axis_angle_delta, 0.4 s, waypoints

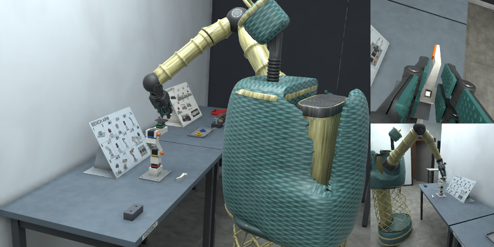R 710 -261 311, 16 -67 -73, -97 -24 0, 19. Base. Camera -513 1289 764, 56 -79 -25, -81 -59 3

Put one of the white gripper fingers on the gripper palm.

position: 0.0 0.1 -0.7; gripper: 0.0
base: 0.0 0.0 0.0
